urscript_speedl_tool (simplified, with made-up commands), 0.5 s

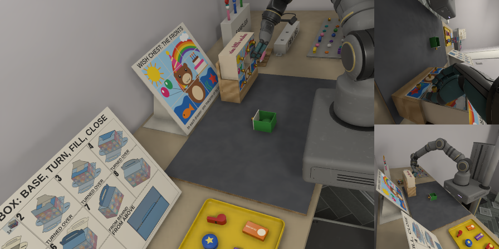R 140 558 1072, -49 86 16, -31 0 -95, 23, tips 13 21 104, 18 57 105, 4 57 105. Base. Camera 677, -12 61 79, 98 19 0

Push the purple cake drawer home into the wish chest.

speedl(in_tool([0.034, 0.015, -0.025, 0.00, 0.03, 0.01]), a=5)
rq_move(179)
set_thumb([0.000, 0.000, 0.000])
set_index([0.000, 0.000, 0.000])
set_middle([0.000, 0.000, 0.000])
set_base([0.000, 0.000, 0.000])
